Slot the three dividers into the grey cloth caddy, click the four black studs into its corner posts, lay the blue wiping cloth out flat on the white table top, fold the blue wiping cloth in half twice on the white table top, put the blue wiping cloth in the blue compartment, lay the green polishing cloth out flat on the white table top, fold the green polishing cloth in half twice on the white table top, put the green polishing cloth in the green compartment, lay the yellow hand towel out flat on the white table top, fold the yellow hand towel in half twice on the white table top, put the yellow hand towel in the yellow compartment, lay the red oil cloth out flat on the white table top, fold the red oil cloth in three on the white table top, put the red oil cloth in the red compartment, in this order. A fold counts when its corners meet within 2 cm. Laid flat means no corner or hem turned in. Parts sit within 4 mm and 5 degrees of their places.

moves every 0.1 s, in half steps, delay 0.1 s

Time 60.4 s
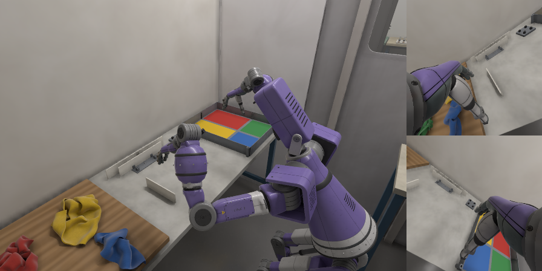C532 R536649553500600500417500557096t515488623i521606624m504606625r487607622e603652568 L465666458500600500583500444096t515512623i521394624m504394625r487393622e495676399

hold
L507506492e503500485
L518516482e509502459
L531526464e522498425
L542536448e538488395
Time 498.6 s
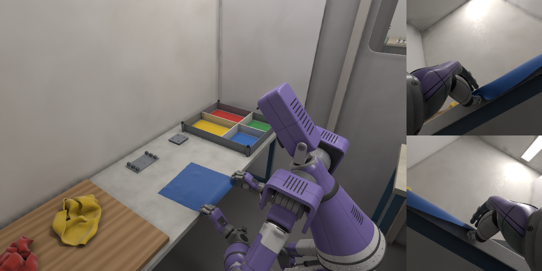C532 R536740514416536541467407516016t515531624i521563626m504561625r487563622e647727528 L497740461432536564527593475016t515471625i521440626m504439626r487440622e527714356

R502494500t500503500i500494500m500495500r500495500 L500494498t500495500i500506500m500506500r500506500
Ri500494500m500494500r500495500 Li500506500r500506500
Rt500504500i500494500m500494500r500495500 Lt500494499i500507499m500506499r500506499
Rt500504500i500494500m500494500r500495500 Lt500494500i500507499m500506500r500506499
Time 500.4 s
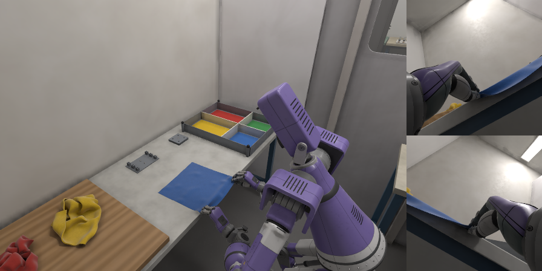C532 R537738514416536541467407516000t515538625i521549625m505547626r487547622e648726529 L498738460432536564527593475000t515463625i519451625m504451627r487453622e527713355

R491472504493500489500e496488517 L493472506490500492500
R491476504495498489500 L493474506492500492500
R495486503 L497484503494500493500
R498494502498500498500
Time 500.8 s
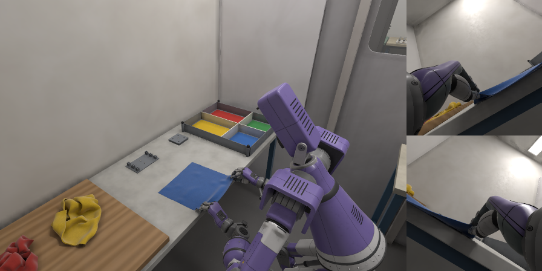C532 R535734515420544540460410520000t515538625i521549625m505548626r487547622e647724532 L496733461435544562532590470000t514463625i519451625m504451627r487453622e525709354

L500500500
R500500500500500500500
hold
hold
hold
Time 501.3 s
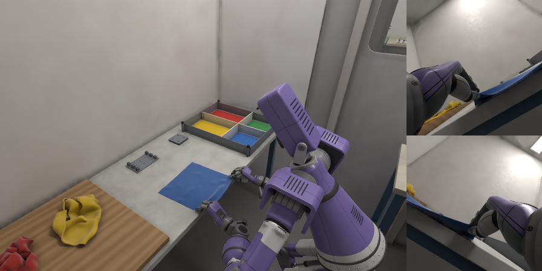C532 R535733515420545540459411520000t515538625i521549625m505548626r487547622e647724532 L496733462435546561533589469000t514463625i519451625m504451627r487453622e524709354

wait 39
R495494503499500496500 L495492503498500498500
R489486507496500493500 L487484507495498495500
R480478511493500489500 L480478511492498492500e480482504
R474474514493500485500 L477472515489498488500
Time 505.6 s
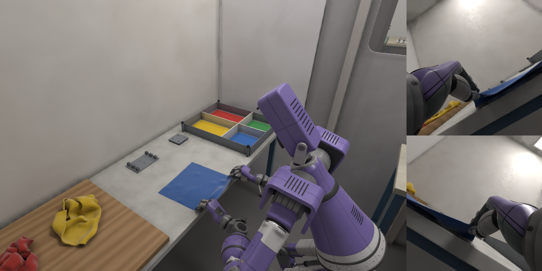C532 R533731516422549539456413522000t515538625i521549625m505548626r487547622e646724533 L494731463436549559536587467000t514463625i519451625m504451627r487453622e524708354

R471470515493500485500 L477468517489498486500
R471468515493500485500 L479470515489498486500
R471470515493500485500 L476470513489496488500
R471470517492500483500 L475468516489496488500
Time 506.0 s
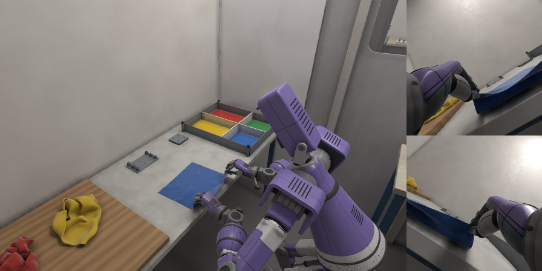C532 R527725519428559536447420527000t515538625i521549625m505548626r487547622e640722536 L489725466440560554545580461000t514462625i519451625m504451627r487453622e519704355

R471470517492500483500 L475470516489498486500
R471472517493500485500 L475470516489498486500
R471472519493500485500e458472524 L475472516487498487500
R473472518492500483500 L477474515487498487500
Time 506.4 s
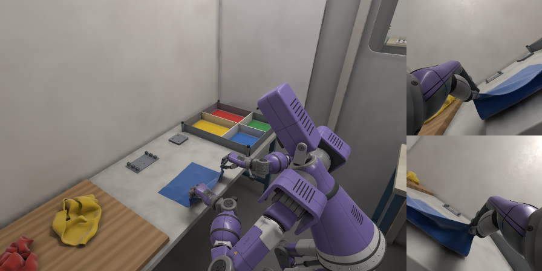C532 R521720523436570532438428531000t515538625i521549625m505548626r487547622e631719540 L484718469446570547553572455000t514462625i519451625m504451627r487453622e514701359

R475474516492500481500 L477474515489498486500
R474474514490500482500 L476474513488500484500
R473472516490500484500 L476476513486500485500
R473474518492500483500 L474476514486498485500
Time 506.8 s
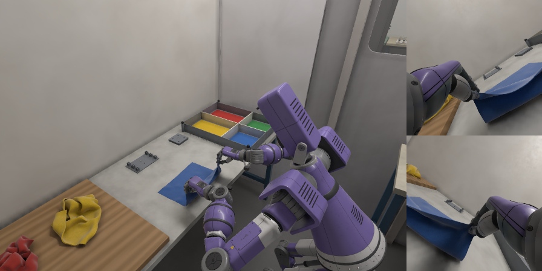C532 R515714526446579527429439536000t515538625i521549625m505548626r487547622e622712545 L479713472454579539561561449000t514462625i519451625m504451627r487453622e509698364

R473476518492500481500 L475478516489498486500
R473478516492500481500 L475476516489500486500
R475478516492500483500 L476476513486500485500e476478532
R475478518492500483500 L477476515488500484500
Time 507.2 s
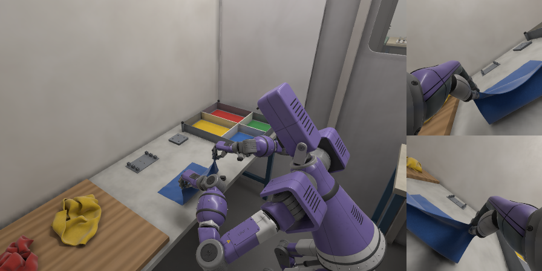C532 R510710530457588522422452539000t515538625i521549625m505548626r487547622e612706547 L474709475463587531567549444000t514461625i519451625m504451627r487453622e504695371

R481484515493500485500 L480480513491498488500
R486490509494500491500 L487486507492498492500
R493494504497500497500 L495492503
hold
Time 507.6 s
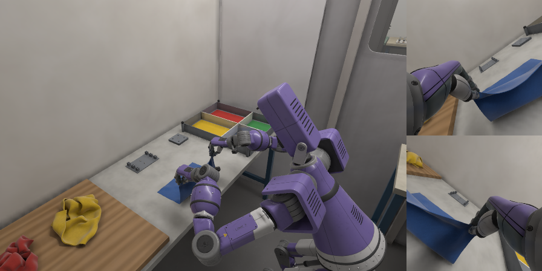C532 R506707532465592517418461541000t515538625i521549625m505548626r487547622e605701547 L471705477470592525571539442000t514461625i519451625m504451627r487453622e500692377

hold
hold
hold
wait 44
R495504503497500497500e495492503 L493504504497500497500
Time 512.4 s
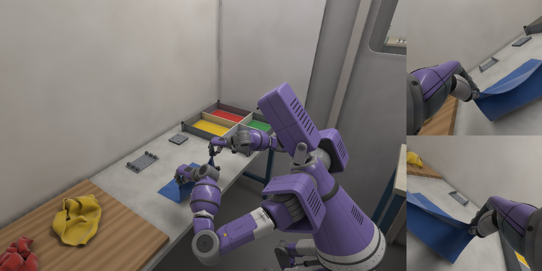C532 R506707532465592518418461541000t515538625i521549625m505548626r487547622e605701547 L471705477470592525571539442000t514461625i519451625m504451627r487453622e500692378

R487508507496502493500 L483508508495500495500
R478514513495502489500 L474514514494500491500
R473520516493504487500 L467518520491498488500
R471522517491504486500 L464522520489496486500
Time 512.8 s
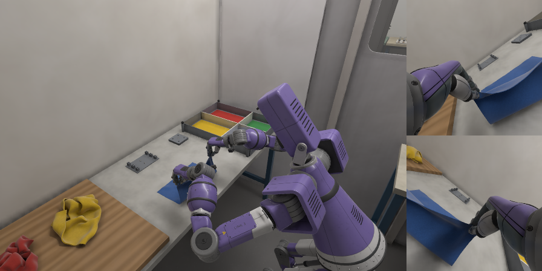C532 R503709534471595515416468543000t515538625i521549625m505548626r487547622e602700547 L467707479475594521574533441000t514461625i519451625m504451627r487453622e499692381

R471520517493504485500 L466522520489498488500
R471522519493504487500 L467522518491498488500
R469524517493504487500 L467524518491498488500e493494534
R471526519493504487500 L467526520492498490500
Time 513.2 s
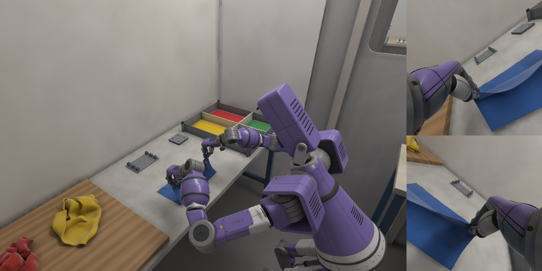C532 R497714538482598510415479548000t516539625i521549625m505548626r487547622e595698545 L459712483484598513577520440000t514461625i519451625m504451627r487453622e497692389

R475526518493502489500 L469528519492498490500
R475526516493502489500 L471530519492498490500
R473524516493502489500 L473530518492498490500
R473526516493502489500 L471528519492500492500
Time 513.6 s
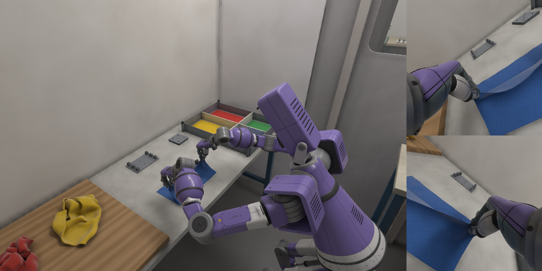C532 R492720542492600505414490550000t516539625i521549625m505548626r487547622e589697541 L453719487493600506579510440000t514461625i519451625m504451627r487453622e496692397

R475526518493504489500 L472528521492500492500
R473526518493504489500 L472528521492498490500
R475528516493502489500 L473528518493498489500
R480522513496502491500 L478522513494500493500
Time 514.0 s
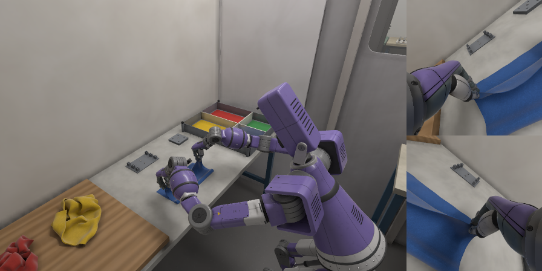C532 R486726545501600499415501552000t516539625i521549625m505548626r487547622e581694537 L447725491501600500580499440000t514461625i519451625m504451627r487453622e496691407

R486514509497502495500 L484516510495500495500
R493508506 L491506506
hold
L500500500
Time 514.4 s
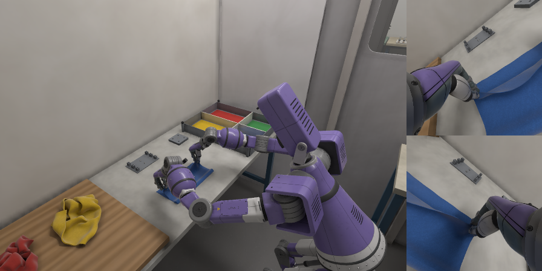C532 R484729547504600497415505553000t516539625i521549625m505548626r487547622e577693534 L444728493504600497580495440000t514461625i519451625m504451627r487453622e496691414

hold
hold
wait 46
R497502503500500498500 L496502499500500498500
R493504504499500496500 L492504500
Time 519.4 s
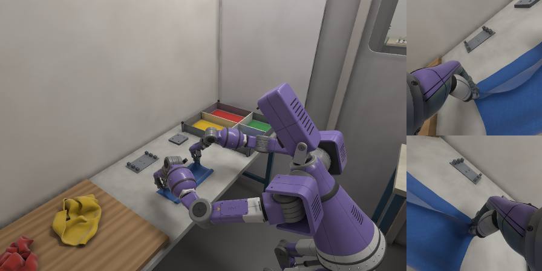C532 R484729547504600497415505553000t516539625i521549625m505548626r487547622e577693534 L444728493504600497580495440000t514461625i519451625m504451627r487453622e496691414

R491506506497500495500 L484506502497500497500
R490508508497500495500 L479508505495500495500
R488508509 L479512507
R488508511500500498500 L479514505498500498500
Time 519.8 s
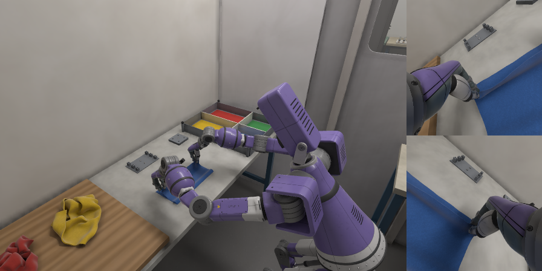C532 R482730548508600495416509553000t516539625i521549625m505548626r487547622e573691532 L441729493507600495580492441000t514461625i519451625m504451627r487453622e496689417

R490510510 L480514504
R490514510 L483514508
R490516510 L484514510500500500500
R490516508 L484514510
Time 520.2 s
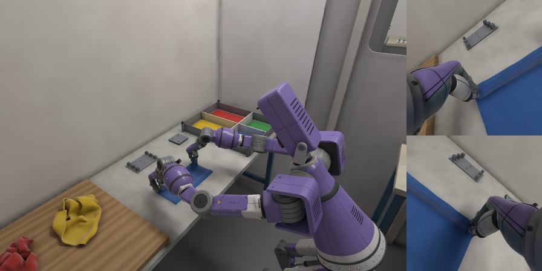C532 R480733550508600495416510553000t516539625i521549625m505548626r487547622e570689529 L437733495508600494580490441000t514461625i519451625m504451627r487453622e497688423

R491512506500500500500 L485510507
R495508505 L491508504
R497504503 L496504501
hold
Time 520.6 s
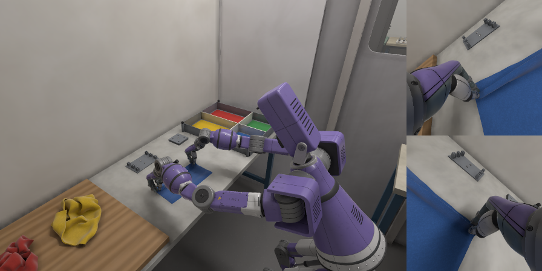C532 R478735551509599495416510553000t516539625i521549625m505548626r487547622e568688526 L435735497508599494580490441000t514461625i519451625m504451627r487453622e499687428

hold
hold
R497500505t501515495i500492497m500496498r500501500 L498500500t502485495i501508497m500505497r500499500
R493500508t500510497i500496498m500500498r500503500 L496500501t501490497i501504499m500502498r500497500
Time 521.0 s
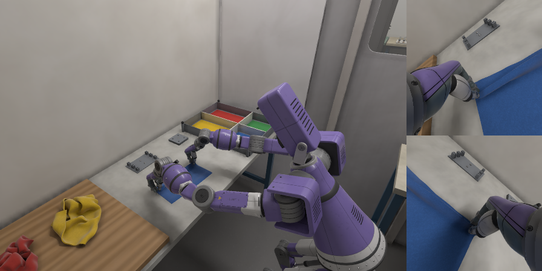C532 R477735551509600495416510553000t516539625i521549625m505548626r487547622e567688526 L435735496508600494580490441000t515461625i520451625m504451627r487453622e499687428

R491500506t499499499i500507501m499509500r500507499 L494500501t500501499i501494500m500492499r500492500
R493502504t499502500i499503500m500505500r500506500 L495502503t500498499i500495501m500497499r500495500
R491500504t499495500i499507499m500510500r500508500 L497502505t499503499i500492499m500491499r500492500
R489498505t500498500i500503499m500503499r500504501 L499500506t499501500i500495499m500497500r500496500
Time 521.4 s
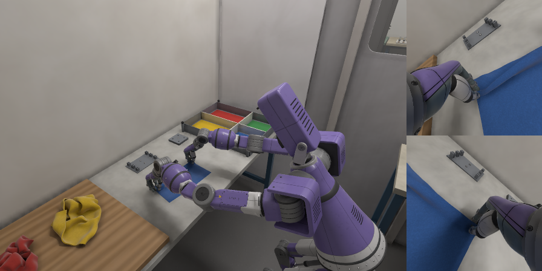C532 R476736553509599495416510553000t515539625i521554626m504554626r487553621e565685523 L433735497508599494580490441000t515461624i521446626m504446626r487447622e499686430

R491500504t500492500i500508500m500507500r500508500 L497500505t499507500i500492499m500493500r500492500
R493500504t500489500i500511500m500510500r500512500 Lt500511500i500490500m500490500r500491500
Rt500485500i500515500m500514500r501511500 L498502502t500515500i500486501m500486500r500487500
Rt500487500i500512500m500513500r500513500 Lt500513500i500488500m500487500
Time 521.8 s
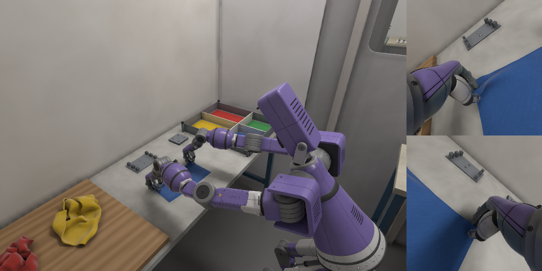C532 R474736554509599495416510553020t515530625i521564625m504564625r487565621e561680518 L433735498508599494580490441019t515470624i521436625m504437625r487437622e500685432

R498500502 Lr500490500
Li500497500m500496500
Rt500499500
hold
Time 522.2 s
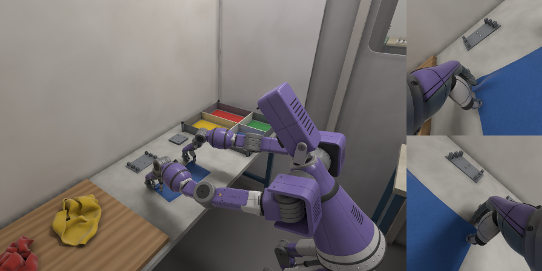C532 R474735554508600495416510553040t515519625i521574625m504575625r487575622e559679516 L433735498508600494580490441039t515480624i521426625m504426625r487426622e500685432

R500492502503498503500 L500492498503502503500
R503482497504496507500e545540562 L501480496506506507500
R509478496507494511500 L505476495508508508500
R509478494507494511500 L505476497508510510500
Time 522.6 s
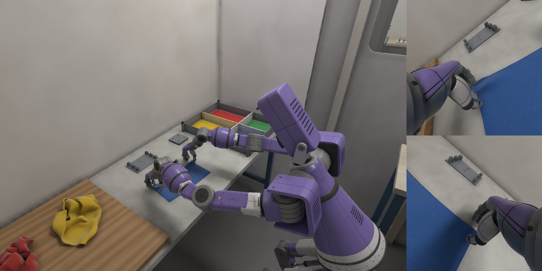C532 R474733554505600498414505551040t515519625i521574625m504575625r487575622e564683523 L433733497504600497578495438039t514480624i521426625m504426625r487425622e499687428

R503482497504496507500 L503482497506506507500e493500469
L502494498
L500498500
L500502500500500500500
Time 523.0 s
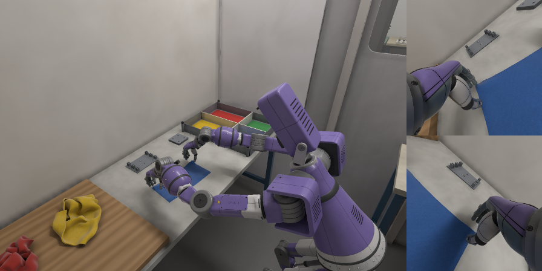C532 R475730553501600501413500549040t515519625i521574625m504575625r487575622e570686529 L433730497500600500576500435039t514480624i521426625m504426625r487425622e497688422

L500500500
R500498500
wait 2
R500498502
hold
